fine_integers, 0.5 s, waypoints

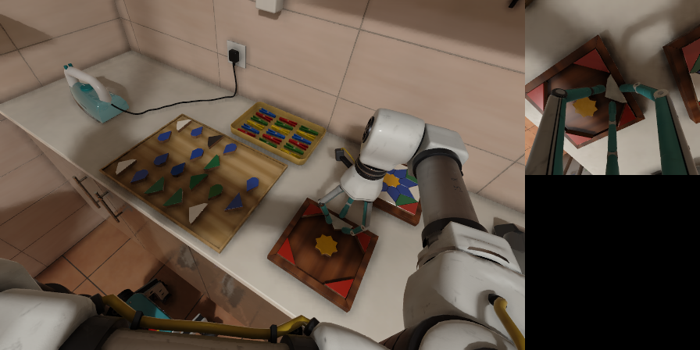R 538 -450 42, 0 0 -100, 47 -88 0, 33, tips 0 -23 199, 20 11 200, -20 11 200. Base. Camera 144 -430 598, 56 31 -76, 54 -84 5
53784,-45037,4167,30454,7675,-4,3318,0,-2309,19939,2032,1104,20017,-1984,1115,19995,0,0,0

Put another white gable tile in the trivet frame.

54526,-38869,7006,30215,8622,14,4407,0,-2792,19939,2523,1416,19968,-2480,1416,19995,1,-7,0
